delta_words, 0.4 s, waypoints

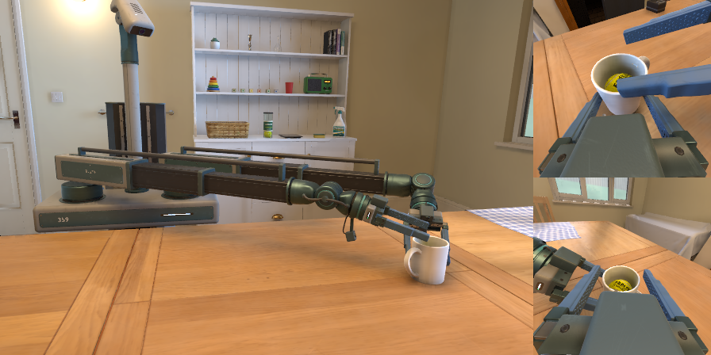R 377 291 824, 90 25 -37, -38 0 -92, 80. L 398 364 833, -23 56 -80, -96 -1 27, 76. Camera 411, 0 20 98, 100 -2 0

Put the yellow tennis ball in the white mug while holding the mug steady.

R left 25 up 10 L right 0 tipnear 1 close 10
